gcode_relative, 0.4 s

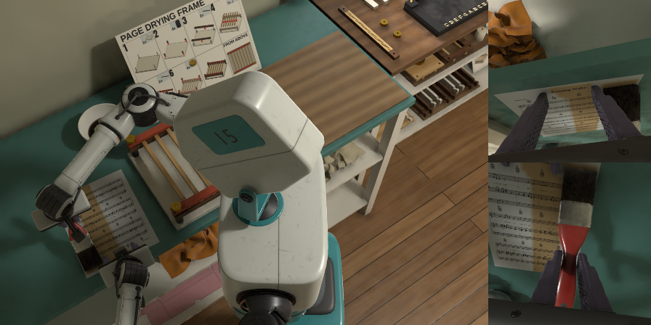R 569 -126 110, 18 -30 -94, 85 53 0, 23. L 443 -75 18, 35 -55 -76, 85 53 0, 66. Base. Camera 59 545 1438, 3 -55 -84, -100 -4 -2

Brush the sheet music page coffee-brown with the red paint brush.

T1 G91 G1 X23.1 Y-38.0 Z3.7 A-1.9 B-1.6 C0.2 S9.8
